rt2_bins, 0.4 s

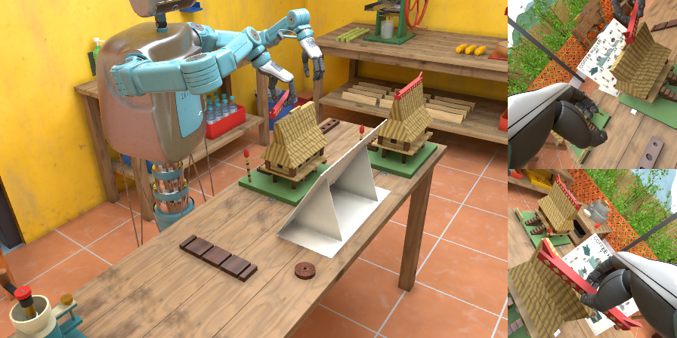R 486 -51 1088, -1 0 -100, 100 -3 -1, 13, tips 15 32 124, 23 61 126, 6 61 125. L 529 263 1072, 0 0 -100, -75 66 0, 36, tips 15 -21 124, 23 -72 125, 6 -72 125. Base. Camera 820 -1407 1641, -27 82 -50, 96 28 -5

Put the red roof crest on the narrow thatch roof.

0 150 156 126 128 127 73 255 128 128 128 128 128 128 128 128 128 128 128 128 128 128 128 159 128 128 128 128 128 128 128 128 128 128 128 128
